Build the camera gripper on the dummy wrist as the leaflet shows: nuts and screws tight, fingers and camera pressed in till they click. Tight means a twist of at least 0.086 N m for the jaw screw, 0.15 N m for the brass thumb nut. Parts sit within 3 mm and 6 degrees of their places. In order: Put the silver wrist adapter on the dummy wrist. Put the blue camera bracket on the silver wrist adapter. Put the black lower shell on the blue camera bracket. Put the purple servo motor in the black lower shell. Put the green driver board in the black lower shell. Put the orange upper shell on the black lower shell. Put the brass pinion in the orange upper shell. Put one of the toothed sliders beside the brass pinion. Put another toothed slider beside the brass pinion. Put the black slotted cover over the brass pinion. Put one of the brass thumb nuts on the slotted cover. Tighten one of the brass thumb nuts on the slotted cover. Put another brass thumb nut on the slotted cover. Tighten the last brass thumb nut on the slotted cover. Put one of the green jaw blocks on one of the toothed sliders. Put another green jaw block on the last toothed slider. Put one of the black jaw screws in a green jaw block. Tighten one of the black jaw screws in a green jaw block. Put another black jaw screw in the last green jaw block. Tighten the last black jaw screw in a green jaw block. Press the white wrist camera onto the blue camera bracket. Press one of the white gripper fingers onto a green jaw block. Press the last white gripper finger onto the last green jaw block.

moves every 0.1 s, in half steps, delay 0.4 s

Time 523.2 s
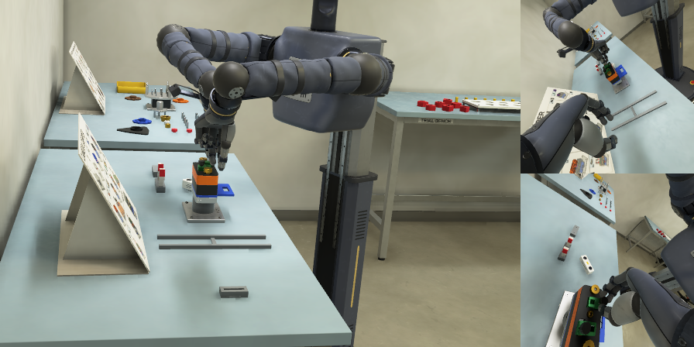C516 R474622724499600500512501599009t515534624i524560625m507557625r490542556l478542551e441555766 L485605635500600500530500405026t514474624i524433625m506433625r490460566l478461560e557553646

hold
hold
R500502500
R500506500
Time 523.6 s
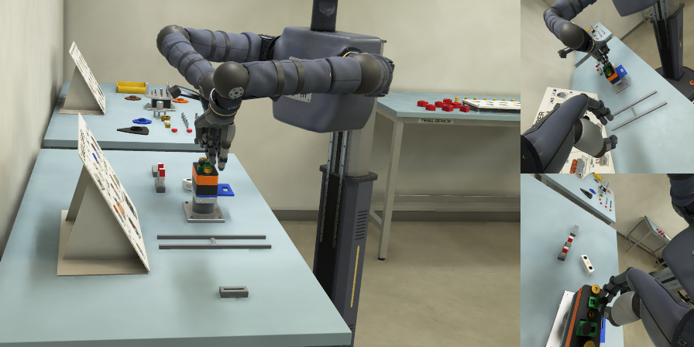C516 R474622725499600500512501599009t515534624i524560625m507557625r490542556l478542551e441555766 L485605635500600500530500405026t514474624i524433625m506433625r490460566l478461560e557553646

R500508500
R500506500500502500500
R500504500500510500500
R500502500500520500500
R500500500500538500500e489504515
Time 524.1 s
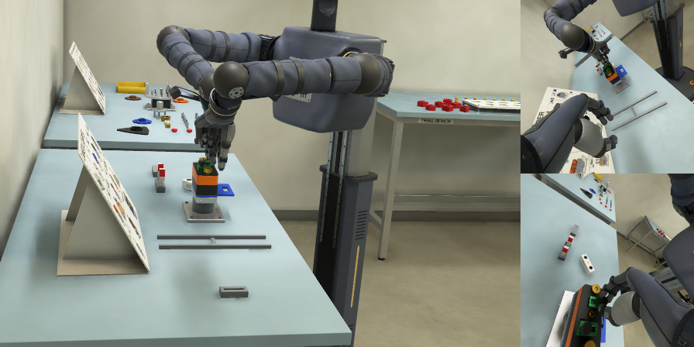C516 R474623725499600500512501599009t515534624i524560625m507557625r490542556l478542551e441555766 L485605635500600500530500405026t514474624i524433625m506433625r490460566l478461560e557553646

R498500501500560500500
R496500502500582500500e472506542
R496500502500600500500
R494500502500608500500e461500576
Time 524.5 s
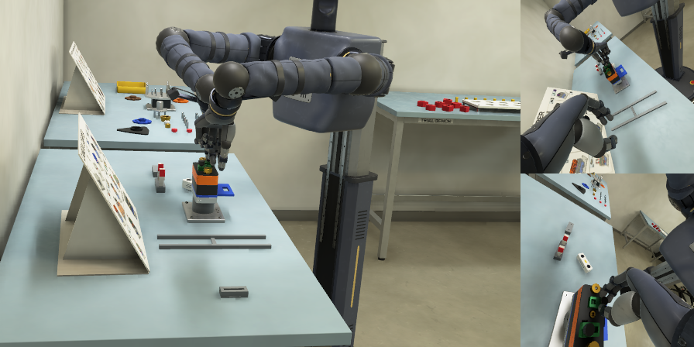C516 R474624724499600500523500597009t515534624i524560625m507557625r490542556l478542551e441557766 L485605635500600500530500405026t514474624i524433625m506433625r490460566l478461560e557553646

R495500504500610500500
R497500503498610501500e464490598
R498500505498610501500
R498500505497612499500e479474594
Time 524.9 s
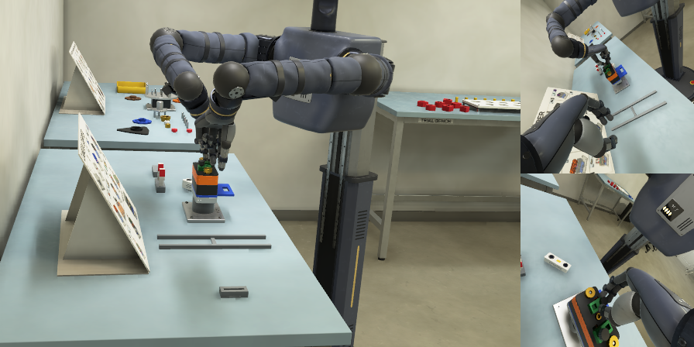C516 R474624724498600501576501565009t515534624i524559625m507557625r490542556l478542551e435558775 L485605635500600500530500405026t514474624i524433625m506433625r490460566l478461560e557553646

R499500507497610499500
R499500507497600499500e499444568
R500500504500588500500
R501500502500574500500
